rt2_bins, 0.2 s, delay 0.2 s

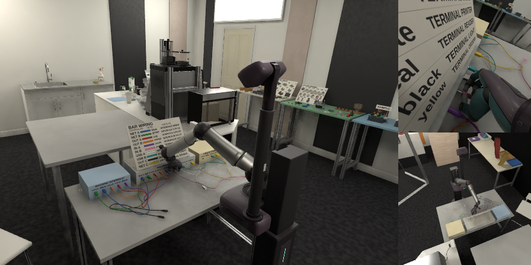R 710 79 37, 32 8 -94, 5 -100 -7, 1, tips 16 35 106, 19 55 109, 7 45 62, -10 43 55, -22 42 50. Base. Camera -608 924 901, 73 -59 -34, -62 -79 4

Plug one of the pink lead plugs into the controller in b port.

0 128 128 128 128 128 128 255 129 133 123 129 123 124 128 128 129 128 128 128 128 128 128 128 128 128
